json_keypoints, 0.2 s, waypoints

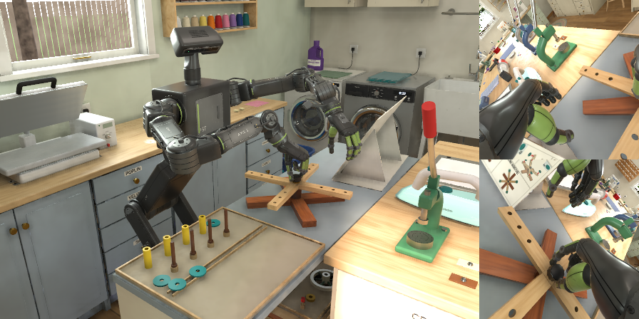R 506 -53 99, 0 0 -100, 87 50 0, 6, tips 0 32 125, 31 63 126, 6 44 70, -10 40 63, -21 40 57. L 601 92 154, 0 0 -100, -94 35 0, 65, tips 15 -7 125, 21 -86 125, 4 -86 126, -12 -87 122, -27 -89 109. Base. Camera 1088 -1209 663, -54 76 -36, 82 57 -2
{"right": {"points": [506.2, -52.3, 219.4, 494.5, -59.1, 99.5, 517.3, -46.0, 99.4], "thumb": [-0.1, 31.9, 124.7], "index": [30.6, 62.8, 125.8], "middle": [6.1, 43.5, 69.8], "ring": [-9.5, 40.4, 63.1], "little": [-20.8, 40.2, 56.9]}, "left": {"points": [600.7, 92.1, 274.2, 561.0, 106.9, 154.2, 640.4, 77.6, 154.2], "thumb": [15.2, -6.7, 124.6], "index": [21.2, -86.4, 125.5], "middle": [4.1, -86.2, 125.5], "ring": [-12.4, -86.6, 121.6], "little": [-27.4, -89.1, 109.2]}, "base": [0.0, 0.0, 0.000]}

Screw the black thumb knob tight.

{"right": {"points": [505.8, -52.4, 219.4, 496.8, -57.7, 99.4, 514.2, -47.8, 99.3], "thumb": [10.5, 36.3, 123.7], "index": [24.5, 56.1, 123.6], "middle": [6.1, 43.5, 69.4], "ring": [-9.6, 40.4, 62.7], "little": [-20.6, 40.2, 57.0]}, "left": {"points": [600.4, 92.0, 274.4, 560.6, 106.9, 154.4, 640.3, 77.5, 154.4], "thumb": [15.3, -6.2, 124.7], "index": [21.2, -86.9, 125.6], "middle": [4.2, -86.8, 124.9], "ring": [-12.4, -86.8, 121.6], "little": [-28.0, -89.6, 108.9]}}
